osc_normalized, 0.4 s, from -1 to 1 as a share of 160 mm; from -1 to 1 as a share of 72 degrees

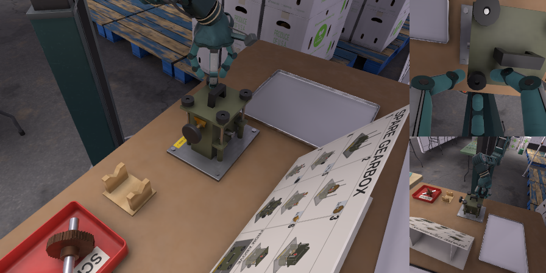R 262 -288 172, 0 0 -100, -94 -35 0, 46, tips 0 -31 153, 27 16 153, -27 16 153. Base. Camera 120 -893 571, 14 69 -70, 98 -19 1

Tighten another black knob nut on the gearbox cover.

[0.004, 0.003, -0.058, 0.001, 0.000, 0.036, 0.38, 0.000, 0.000, 0.000, 0.000, 0.000, 0.000, 0.000, 0.000, 0.000, 0.000, 0.000, 0.000]
